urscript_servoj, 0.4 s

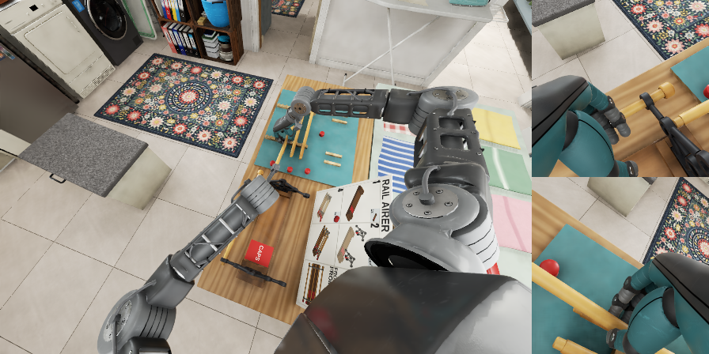R joints 37 80 -57 98 80 -55 -4, 456 -464 932, -31 -12 -94, 88 34 -33, 9, tips 15 35 123, 24 59 124, 6 59 125, -10 43 56. L joints 56 -1 -85 97 37 -91 117, 354 -203 970, -27 -38 -88, -89 -25 38, 28, tips 15 -26 124, 24 -68 125, 6 -68 125, -10 -40 66. Torso joints 446. Base. Camera 200 -45 1587, 28 -31 -91, -74 -67 0
servoj([0.6511, 1.3956, -0.9967, 1.7183, 1.3961, -0.9515, -0.0746]) # right
rq_move(231) # right
set_thumb([0.015, 0.035, 0.123]) # right
set_index([0.024, 0.059, 0.124]) # right
set_middle([0.006, 0.059, 0.125]) # right
set_ring([-0.010, 0.043, 0.056]) # right
servoj([0.9821, -0.0257, -1.4895, 1.6966, 0.6519, -1.5867, 2.0492]) # left
rq_move(182) # left
set_thumb([0.015, -0.026, 0.124]) # left
set_index([0.024, -0.068, 0.125]) # left
set_middle([0.006, -0.068, 0.125]) # left
set_ring([-0.010, -0.040, 0.066]) # left
set_torso([0.446])
set_base([0.000, 0.000, 0.0000])

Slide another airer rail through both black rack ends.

servoj([0.6504, 1.3947, -0.9974, 1.7168, 1.3954, -0.9499, -0.0750]) # right
rq_move(255) # right
set_thumb([0.017, 0.059, 0.113]) # right
set_index([0.022, 0.046, 0.120]) # right
set_middle([0.005, 0.047, 0.119]) # right
set_ring([-0.010, 0.042, 0.056]) # right
servoj([1.0088, -0.1521, -1.6573, 1.6739, 0.4038, -1.8115, 2.1923]) # left
set_thumb([0.015, -0.025, 0.124]) # left
set_index([0.023, -0.068, 0.125]) # left
set_middle([0.006, -0.069, 0.125]) # left
set_torso([0.447])
set_base([0.000, 0.000, -0.0004])
